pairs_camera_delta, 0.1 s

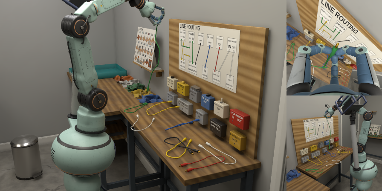R 100 -422 1700, 71 40 57, 52 24 -82, 9, tips 0 -15 132, 8 7 130, -10 7 131. Base. Camera 714, -2 -96 -29

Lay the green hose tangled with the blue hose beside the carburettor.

position x=+17 y=+24 z=+12 rotation rx=-1.5 ry=+0.0 rz=+2.4 grip=-9 thumb thumb_x=+0 thumb_y=+9 thumb_z=-5 index index_x=-2 index_y=-7 index_z=-3 middle middle_x=+4 middle_y=-7 middle_z=-4
